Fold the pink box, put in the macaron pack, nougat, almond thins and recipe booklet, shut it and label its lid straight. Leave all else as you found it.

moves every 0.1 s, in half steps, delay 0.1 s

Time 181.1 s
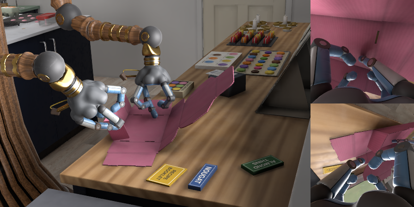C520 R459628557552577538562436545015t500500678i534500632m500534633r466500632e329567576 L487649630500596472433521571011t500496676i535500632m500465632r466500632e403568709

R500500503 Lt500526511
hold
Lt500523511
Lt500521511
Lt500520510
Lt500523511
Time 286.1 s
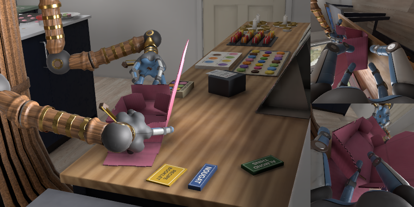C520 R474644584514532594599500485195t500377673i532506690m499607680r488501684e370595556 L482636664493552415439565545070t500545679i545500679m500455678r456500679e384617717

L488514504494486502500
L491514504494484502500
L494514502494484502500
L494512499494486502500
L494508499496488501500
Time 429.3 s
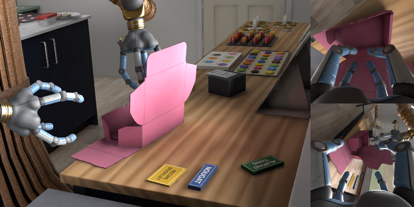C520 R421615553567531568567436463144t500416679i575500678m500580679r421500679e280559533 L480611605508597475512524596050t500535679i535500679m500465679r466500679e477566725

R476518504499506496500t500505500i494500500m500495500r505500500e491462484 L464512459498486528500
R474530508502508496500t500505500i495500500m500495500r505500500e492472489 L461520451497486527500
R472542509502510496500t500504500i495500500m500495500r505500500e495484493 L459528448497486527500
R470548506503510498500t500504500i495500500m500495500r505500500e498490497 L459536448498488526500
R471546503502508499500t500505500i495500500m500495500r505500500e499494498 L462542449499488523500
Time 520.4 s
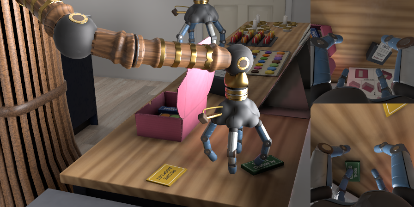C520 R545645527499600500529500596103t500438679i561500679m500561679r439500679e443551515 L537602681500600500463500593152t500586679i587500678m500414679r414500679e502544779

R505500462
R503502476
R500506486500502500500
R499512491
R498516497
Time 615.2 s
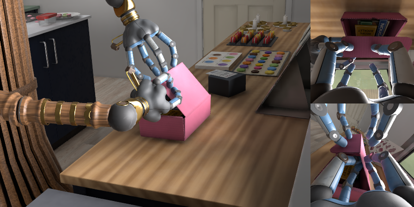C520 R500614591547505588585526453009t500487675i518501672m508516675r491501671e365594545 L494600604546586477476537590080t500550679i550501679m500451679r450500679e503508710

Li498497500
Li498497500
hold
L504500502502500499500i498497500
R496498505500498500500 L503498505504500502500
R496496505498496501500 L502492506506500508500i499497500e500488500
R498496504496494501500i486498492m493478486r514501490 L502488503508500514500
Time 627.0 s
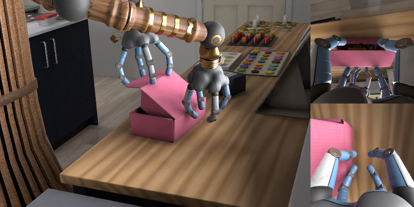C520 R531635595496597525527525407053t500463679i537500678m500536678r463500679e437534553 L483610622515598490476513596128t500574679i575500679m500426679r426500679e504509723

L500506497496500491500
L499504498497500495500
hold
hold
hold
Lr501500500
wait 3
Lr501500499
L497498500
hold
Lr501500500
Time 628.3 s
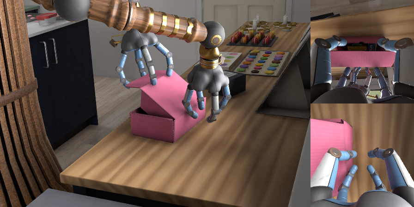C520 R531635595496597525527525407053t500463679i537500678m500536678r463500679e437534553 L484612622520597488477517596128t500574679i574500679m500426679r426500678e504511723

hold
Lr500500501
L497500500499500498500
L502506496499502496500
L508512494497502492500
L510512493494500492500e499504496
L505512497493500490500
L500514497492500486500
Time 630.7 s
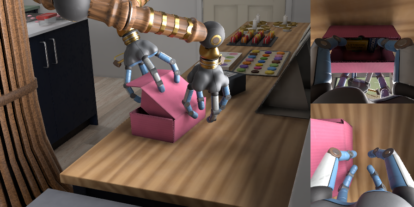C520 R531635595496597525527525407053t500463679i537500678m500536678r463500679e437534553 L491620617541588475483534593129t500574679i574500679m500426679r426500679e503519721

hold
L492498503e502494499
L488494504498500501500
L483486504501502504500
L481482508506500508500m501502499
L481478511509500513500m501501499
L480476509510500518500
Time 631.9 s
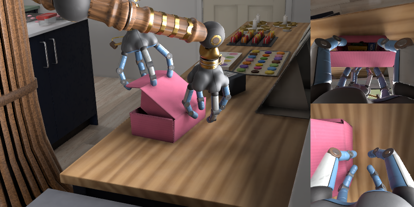C520 R531636595496597525527525407053t500463679i537500678m500536678r463500679e437534553 L484612621519597488477517596128t500574679i574500679m500426678r426500679e504509722

L507486495519500531500
L510492493516500526500
L509496491510500518500m500501500e499508478
L507502495503500505500
L503504498497500492500
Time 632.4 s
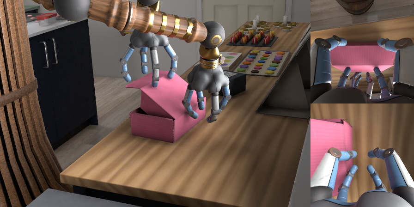C520 R531636595496597525527525407053t500463679i537500678m500536678r463500679e437534553 L485609620495600502476496597128t500574679i574500679m500426679r426500679e504509717

L500508500494500487500
L497508502492500486500
L498508501490500485500
L498508501490502485500
L498506501492502489500
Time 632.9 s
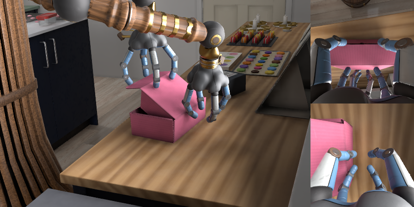C520 R531635595496597525527525407053t500463679i537500678m500536678r463500679e437534553 L486611620505600497476504597129t500574679i574500679m500426679r426500679e504509719

L500504500494500492500e499498498
hold
hold
hold
Lt500499500
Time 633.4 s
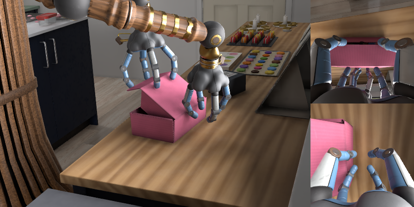C520 R531636595496597525527525407053t500463679i537500678m500536678r463500679e437534554 L487612620511599493476510597129t500574679i574500679m500426679r426500679e504508719

hold
hold
L497504500498500494500
L498508497495500489500i499499501
L500510497494500487500
L503510498491500487500t500498500
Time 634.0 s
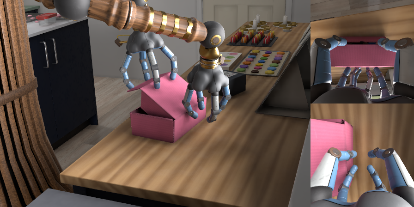C520 R531635595496597525527525407053t500463679i537500678m500536678r463500679e437533554 L487613619515599491477512596129t500574679i574501679m500426679r426500679e504508719

L505512497491500487500
Rr500499500 L505512497494500487500i498498500
L507514493495500489500t500498499
L509514491494500492500i498498499e499510491
L509514491495500493500
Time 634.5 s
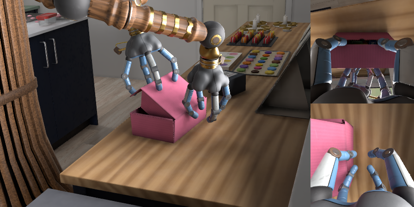C520 R531635595496597525527525407053t500463679i537500678m500536678r464501679e437533554 L489617618526595485478521595129t500574679i574500679m500426679r426500679e504512719

Rr499498500 L510512490497500495500
L510512490t500497500
L508510494r501501499
Rr498497500 L503506498i498497500m501501499
hold
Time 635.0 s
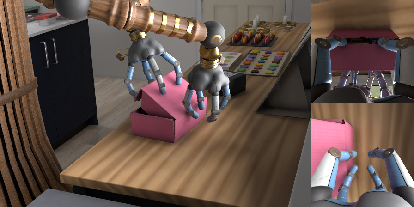C520 R531635595496597525528525407053t500463679i537500678m500536678r464501678e437534554 L492620616529594482479524595130t500575678i574501679m499426679r426499679e504513718

Lt500496501m502501500r501501500
Rr497497501
Lm502502500
Lt500496500r501501501
Rr497496501 Lm502502500
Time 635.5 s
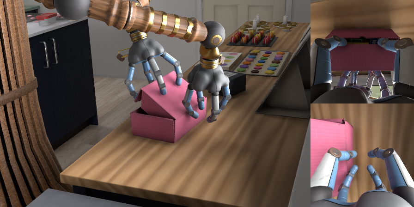C520 R531635595496597525528525407053t500463679i537500678m500536678r464501678e437534554 L492620616529594482479524595129t500574679i574500679m500425678r426500678e504514718

hold
Rr497496501
Lm502502501
L499502498t500496500i497498501r502502501
Rr496496502 L502504499501500502500m502503501r502502501
L502508499r502502500
Rr496496501 L502510499
L502512499502500503500
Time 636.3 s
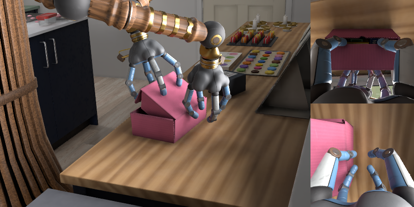C520 R531635595496597525528525407053t500463679i537500678m500536678r464500679e437534554 L492621615529594482479524595127t500573679i573499679m501427679r426501680e503514718

L503510498i498499500m500501500
Rr496496501 L503510498502500503500t500498499i498499499r501500499
L502510499505500507500
L502510499506500508500r501500500
L502508499505500511500t500498500
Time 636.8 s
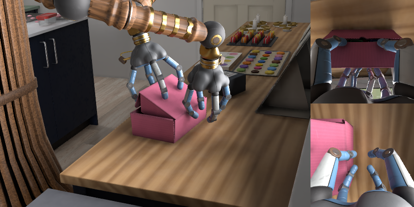C520 R531635595496597525528525407053t500463679i537500678m500536678r464500679e437534554 L493623615526595484479522595128t500573679i574500679m499425679r426500678e503515717

L500508500505500511500t500498500
L501508502508500511500t500498500i497497499m503504500r503501501
L502504499507500510500t500499500e499498488
L500504500506500508500r502500500
Rr496496500 L497504502506500508500m500503500
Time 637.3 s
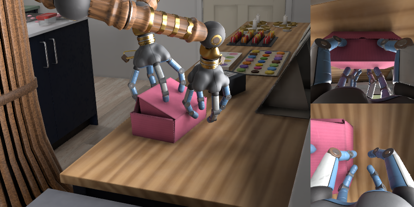C520 R531635595496597525528525407053t500463679i537500678m500536678r463500679e437533554 L494625615519597488477516596127t500572679i573499678m501426679r426500679e503515716

L497504502506500508500t500500501i499499500
L497506502505500507500t500501500
Lt500502500i500500501m500502500
Rr498498501
Rr498499501 Li500501501r501500501
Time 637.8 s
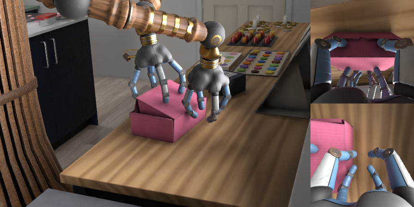C520 R531635595496597525528525407053t500463679i537500678m500536678r462498679e437533554 L494625615515598491477513596126t500573679i573499678m501427678r427500679e503515715

Lm499501500
Li501501500m499501501r500500501
Rr499500501
Rr499500500
hold
L497502502502500503500m500501500
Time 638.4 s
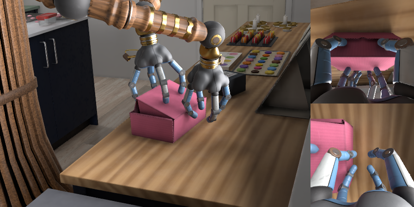C520 R531635595496597525527525407053t500463679i537500678m500536678r462499679e437533554 L494625615515598491477513596127t500574679i574500679m500427679r427500679e503515715

Rr499500500 L495500503506500508500
L493498505508498511500m500501500r500500499
Rr500500501 L490500507509498516500m501501500
L489500508510500518500r501502499e499504488
Rr501501500 L490500507511500519500r502502500
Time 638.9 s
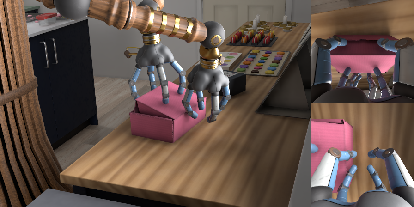C520 R531636595496597525527525407053t500463679i537500678m500536678r462499679e437533554 L493625615507600496475506597129t500574679i574500679m499425679r425499678e503515714

L489500505511500519500
L489502505510500515500m502503500
L489504505509500513500r502502500
L489506505505500511500m502503500
L491508504505502507500r501500500
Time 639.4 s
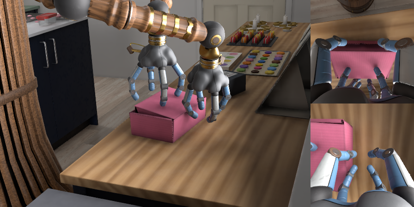C520 R531635595496597525527525407053t500463679i537500678m500536678r463500679e437533554 L491625617494600503475495597129t500574679i574500679m499426679r426501679e503517711

L491508504505500507500
L492506503503500505500r500499501
L493504505
L493506505
L495506503501500502500
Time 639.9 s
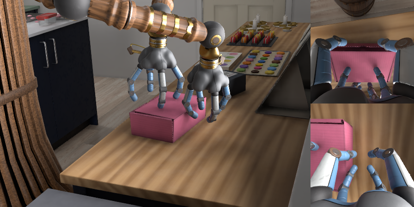C520 R531635595496597525527525407053t500463679i537500678m500536678r463500679e437533554 L489627618491599506476492597127t500574679i574500679m501427679r426499679e502519711

L497504502m500499500r500501500
L496504501m499499500
L496504501e500502493
Lm499499500r501502500
Lm499498500
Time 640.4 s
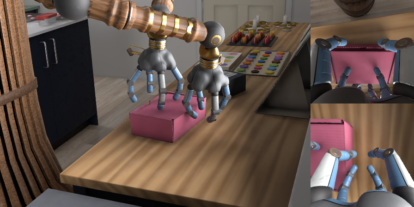C520 R531636595496597525527525407053t500463679i537500678m500536678r463500679e437534554 L489628618491599506476492597127t500574679i574500679m500428679r426499679e502519710

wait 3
L498502501m500498500
L498504501r501501500
L498506501
L498508501
L498498501m499497501r501500500
L497498502501500502500
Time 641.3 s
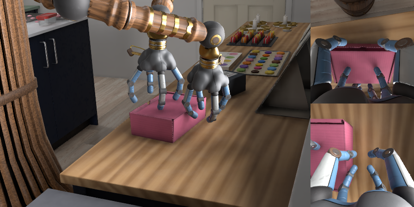C520 R531635595496597525527525407053t500463679i537500678m500536678r463500679e437534554 L489628617491599505476493597127t500574679i574500679m501428678r427501679e502519710

Lr500499500
hold
Lm500499500
hold
R497496500 L497492502501498502500t500495500i495500500m500504500r505500500
R502490499499500498500 L493474505498494504500t500489500i490500500m500510500r511500500
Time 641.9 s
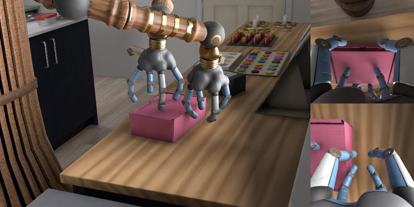C520 R531635595496597525527525407053t500463679i537500678m500536678r463500679e437534554 L489628618490599505476492597129t500574679i574500679m500426679r427500679e502519710

R504482499497500500500 L492454510495490506500t500488500i488500500m500512500r512500500
R504474502494500499500 L493442517494486509500t500488500i488500500m500512500r512500500e504482541
R504470502493502497500 L497444524492482510500t500488500i488500500m500512500r512500500
R506468501 L507454527488478514500t500488500i488500500m500512500r512500500
R503470500496500498500 L515464531487474516500t500488500i488500500m500513500r512500500
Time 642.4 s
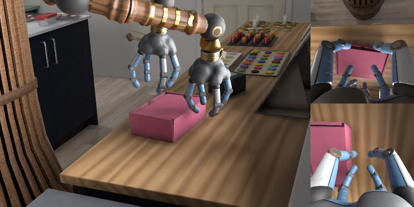C520 R533630595498598521527521406053t500463679i537500678m500536678r463500679e438530553 L488615622483598497464496593094t500555679i557500679m500442679r444500679e503515721

R500470500493500497500 L518472539488472518500t500488500i487500500m500513500r512500500
R497470500493500497500 L519474545485472518500t500488500i487500500m500513500r512500500e486518588
R496472501493500497500 L521472551484474516500t500488500i487500500m500513500r512500500
R496474501493502497500e508478504 L522472556487474516500t500488500i487500500m500513500r512500500
R493476500492502499500 L523478557487472516500t500490500i487500500m500513500r512500500
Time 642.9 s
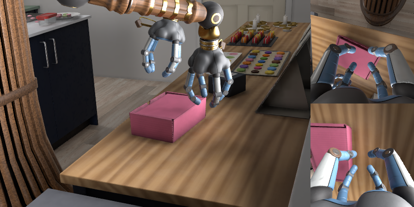C520 R533622595500599515527515405053t500463679i537500678m500536678r463500679e437525550 L494607633471593478441500580056t500536679i539500679m500461679r461500679e500518747

R488478501492500499500 L525482560487472516500t500495498i492500497m500508497r508500497
R485476503493500497500 L526486562487474516500t500499500i497500499m500503499r502500500e459532585
R482476503493502497500 L528486561487474516500t500499500i497500499m500503499r502500499
R477476499492502499500 L528488561487472516500t500491497i487500495m500513495r513500495e452534575
R473476500493500500500 L525492560487472516500t500499501i500500501m500500501r500500501
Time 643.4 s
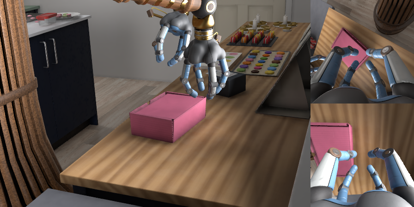C520 R530616595503600508526507404053t500463679i537500678m500536678r463500679e437517548 L501602650465584458421498562038t500529678i528500678m500471678r470500678e489525773

R471476501493500497500 L523494560486472515500t500498499i497500499m500503499r502500499e447536564
R470480499493502497500 L522496556486472515500t500493497i490500496m500510496r509500496
R467480499493502497500 L520498552487474516500t500502501i503500502m500498502r498500502
R467480499492500499500 L520500552487474516500t500504502r496500503e449538543
R466484500493500500500e495478493 L521500554486474515500i509500504
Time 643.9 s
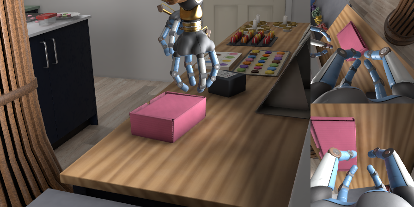C520 R523610595506600500525499403053t500463679i537500678m500536678r463500679e434510542 L508601665467572439408492539026t500524677i521500676m500479676r478500676e473535792

R470488502494500499500 L521502554486472515500
R475490503 L517506552487472516500
R481496501498502501500 L513510550487474516500
L514510551486474515500e444540525
R496498498500500500500 L514512551486472515500
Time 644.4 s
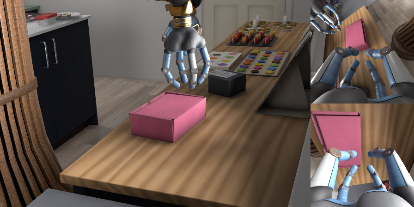C520 R516608595506600496524495403053t500463679i537500678m500536678r463500679e431506539 L514602680476558422403481516035t500528679i527500679m500473679r473500679e456546803

L513514550487472516500
L513514550487472516500
L514514551486472515500e449534511
L514516548486474515500
L516520547487474516500
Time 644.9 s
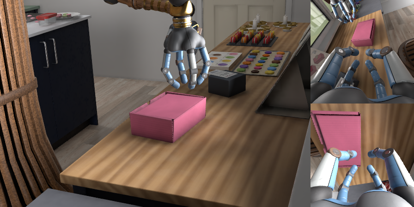C520 R516608595506600496524495403053t500463679i537500678m500536678r463500679e431506539 L520606694491544411406467493035t500528679i527500679m500473679r473500679e438556809

L517522545487472516500
L515522543488472514500
L515522543488472514500e458532495
L517522542487472516500
L520522542487472516500
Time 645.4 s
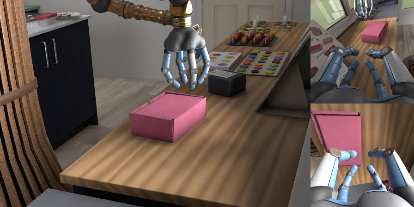C520 R516608595506600496524495403053t500463679i537500678m500536678r463500679e431506539 L526612706510532406417451475035t500528679i527500679m500473679r473500679e424566809

L520524542486472515500
L522530541488472514500e470530485
L524538537488472514500
L523546533486474515500
L524552527489474515500
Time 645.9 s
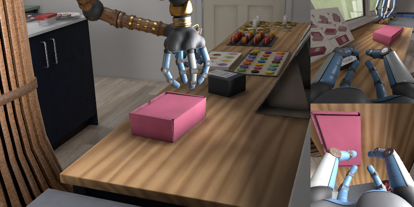C520 R516608595506600496524495403053t500463679i537500678m500536678r463500679e431506539 L533621718531522407434435463035t500528679i527500679m500473679r473500679e414575805

L522550521492478513500e494530475
L518542515494482509500
R497498500 L511528509496488505500
L503510505498494501500
hold
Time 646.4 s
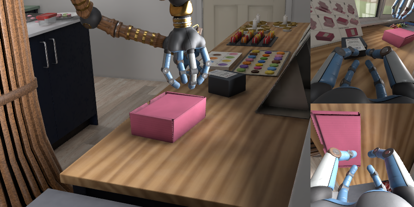C520 R517608595506600496524495403053t500463679i537500678m500536678r463500679e431506539 L539632723543519412447426458035t500528679i527500679m500473679r473500679e411583798

hold
hold
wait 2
R499500498 L498496497
hold
hold
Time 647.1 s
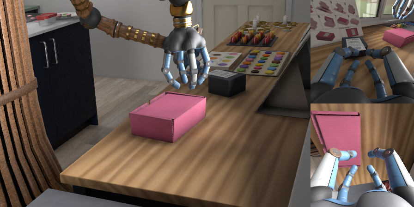C520 R517608595506600496524495403053t500463679i537500678m500536678r463500679e431506539 L539632723544519412447427458035t500528679i527500679m500473679r473500679e411583798

hold
L503498498
L510500493500502500500
L517502486e535498490
L522504482499502498500
L525506480499502498500
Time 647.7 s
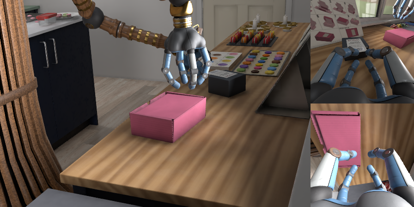C520 R517608595506600496524495403053t500463679i537500678m500536678r463500679e431506539 L542633721542519411446426459035t500528679i527500679m500473679r473500679e414583797

R496498498 L526506477
L524502476500500500500
L520498476e533498491
L515496480
L509494484
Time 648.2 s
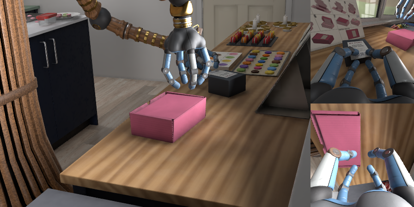C520 R517608595506600496524495403053t500463679i537500678m500536678r463500679e431506539 L550634715541518411446426460035t500528679i527500679m500473679r473500679e423584793

L504496492
hold
R497498500
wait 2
L498498497t500495500i495500500m500505500r505500500
L497498495
Lt500495500i495500500m500506500r505500500
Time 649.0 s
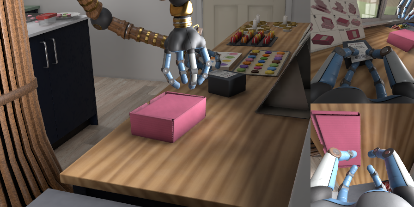C520 R517608595506600496524495403053t500463679i537500678m500536678r463500679e431506539 L551634713542518411446426460034t500527679i527500679m500473679r473500679e425584792

Lt500495500i494500500m500506500r506500500
Lt500495500i495500500m500506500r505500500
Lt500495500i494500500m500506500r506500500
Lt500495500i494500499m500506499r506500499
Lt500495500i494500499m500507499r506500499
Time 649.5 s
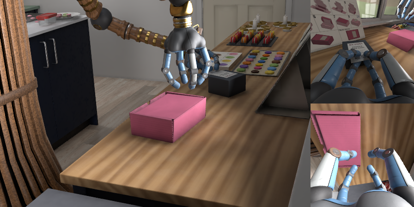C520 R517608595506600496524495403053t500463679i537500678m500536678r463500679e431506539 L551634713542518411446426460017t500519679i519500679m500482680r481500679e425584792

Lt500495500i494500500m500506500r506500500
Lt500495500i495500500m500505500r505500500
Lt500495500i499500500m500506500r505500500
Lt500499499i497500499m500505499r503500499
Lt500496497i492500496m500508496r507500496
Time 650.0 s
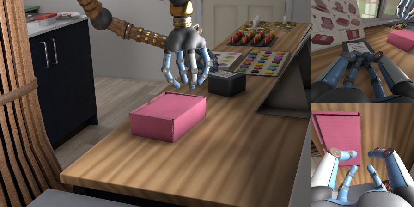C520 R517608595506600496524495403053t500463679i537500678m500536678r463500679e431506539 L551634713542518411446426460005t500512680i513500680m500488680r487500680e425584792

Lt500492495i487500493m500512492r512500493
Li488499493r511499493
Lt500493496i489499494m500510493
hold
L494496502
L493494505m500511494
